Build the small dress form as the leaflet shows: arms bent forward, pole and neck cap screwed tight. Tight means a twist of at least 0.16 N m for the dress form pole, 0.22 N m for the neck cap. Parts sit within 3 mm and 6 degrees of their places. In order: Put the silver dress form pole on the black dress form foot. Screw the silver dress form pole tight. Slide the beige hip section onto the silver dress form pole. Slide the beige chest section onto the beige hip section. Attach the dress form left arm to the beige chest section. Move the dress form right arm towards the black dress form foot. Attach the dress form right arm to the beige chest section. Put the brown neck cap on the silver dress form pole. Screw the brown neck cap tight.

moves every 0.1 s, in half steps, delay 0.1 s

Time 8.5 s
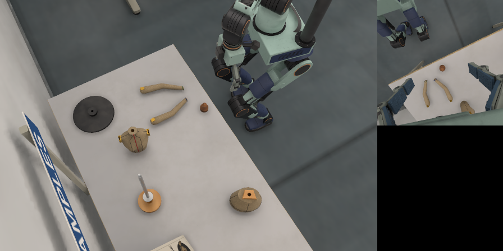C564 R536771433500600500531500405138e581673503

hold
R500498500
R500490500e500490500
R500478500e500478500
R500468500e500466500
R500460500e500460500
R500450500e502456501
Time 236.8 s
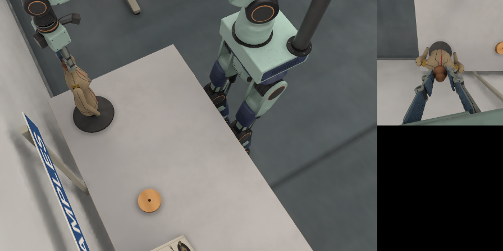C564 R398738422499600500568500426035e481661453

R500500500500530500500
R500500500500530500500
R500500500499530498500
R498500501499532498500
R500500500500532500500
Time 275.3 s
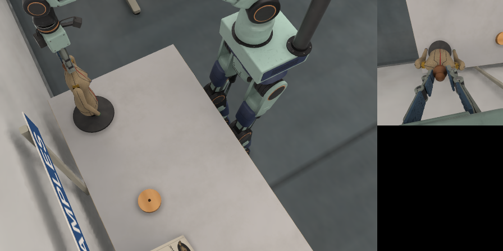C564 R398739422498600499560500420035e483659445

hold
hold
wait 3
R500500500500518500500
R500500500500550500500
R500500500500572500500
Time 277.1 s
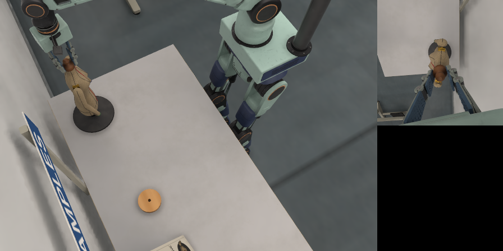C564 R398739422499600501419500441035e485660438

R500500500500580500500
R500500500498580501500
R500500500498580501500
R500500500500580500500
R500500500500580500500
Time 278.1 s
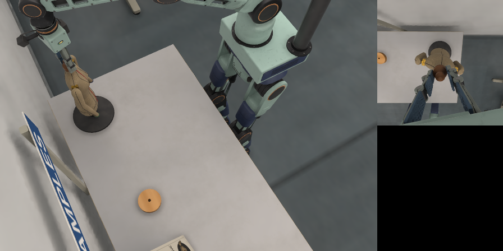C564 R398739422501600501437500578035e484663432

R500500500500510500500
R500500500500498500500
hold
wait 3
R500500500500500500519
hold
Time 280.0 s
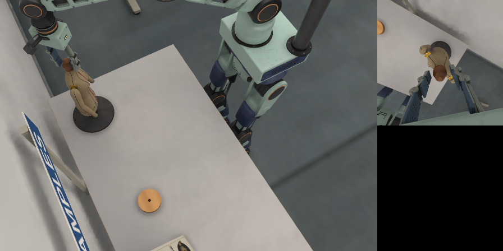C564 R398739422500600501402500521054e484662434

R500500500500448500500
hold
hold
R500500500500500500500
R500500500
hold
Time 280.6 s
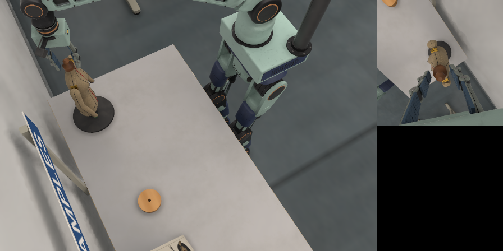C564 R398739422499600501401500487054e485661436

hold
R500500500500500500460
R500500500500500500460
R500500500500500500460
R500500500500500500460
R500500500500500500490
R500500500500500500490
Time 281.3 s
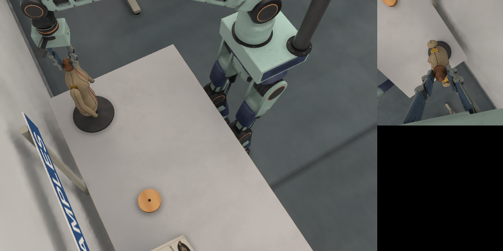C564 R398739422499600501401499487035e485661436

R500500500500500500490
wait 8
R500500500500504500500
R500500500500512500500
R500500500500520500500
R500500500500500500500
hold
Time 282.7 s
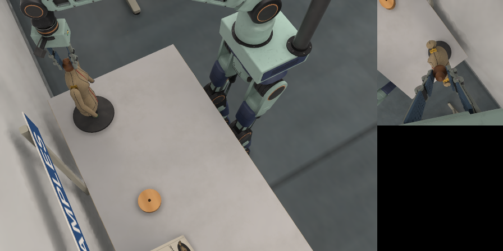C564 R398739422499600501400500494035e485661435

hold
hold
hold
R500500500500498500519
hold
hold
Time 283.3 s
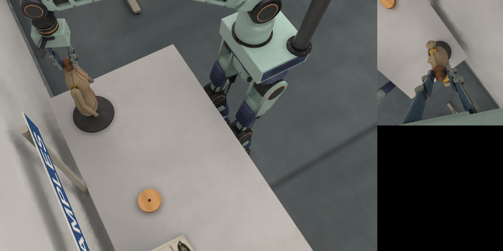C564 R398739422499600501400500491038e485661436

hold
hold
hold
R500486500500500500540
R500470500500500500540
R500450503500500500540
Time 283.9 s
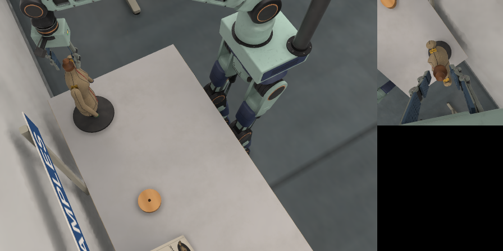C564 R398738422500600501400500490056e485661436

R502440506500500500540
R513436516500500500540
R527440527500500500540
R544456542500500500532
R554478551
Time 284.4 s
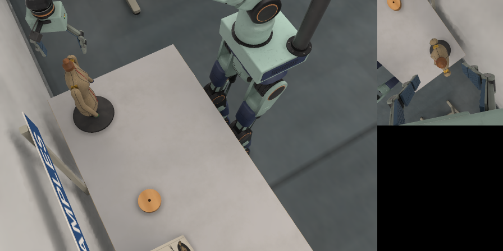C564 R401723425499600501400499490120e488655438

R558490559
R559494563
R559494563
R559494563
R559496563
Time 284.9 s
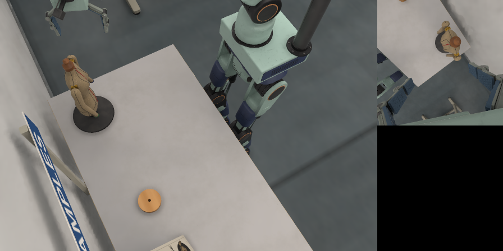C564 R416719441499600501401499490138e504637444

R559498560
R560500562
R562498563
R563494562
R562490555
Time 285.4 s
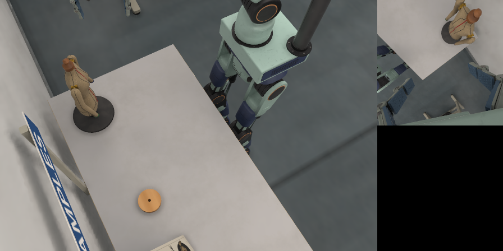C564 R432719458498600501401499490138e518627451

R560490555
R557492557
R551496557
R545498549
R537498539
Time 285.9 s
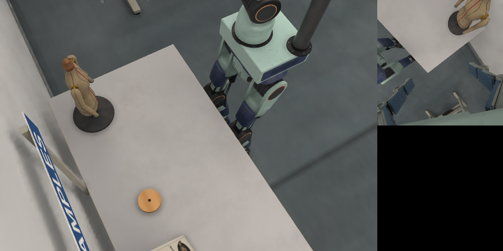C564 R448717473498600501401498490138e532621457

R530500530
R515500516
hold
hold
hold
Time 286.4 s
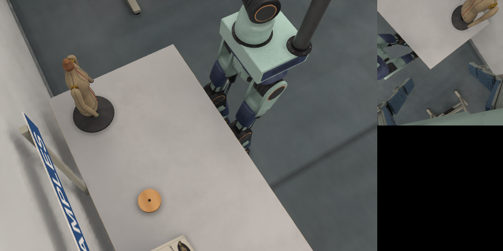C564 R454717480499600501401499490138e536620459

hold
hold
hold
hold
hold
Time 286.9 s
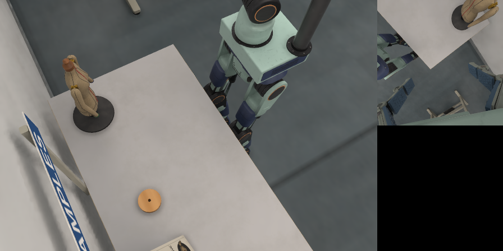C564 R454717480499600501400499490138e536620459

hold
hold
hold
hold
hold
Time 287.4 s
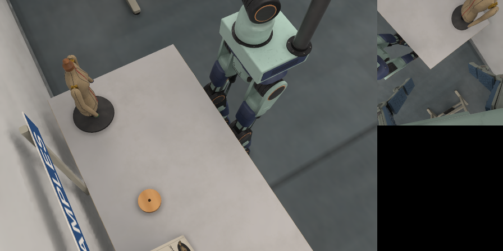C564 R454717480499600501400499490138e536620459

done
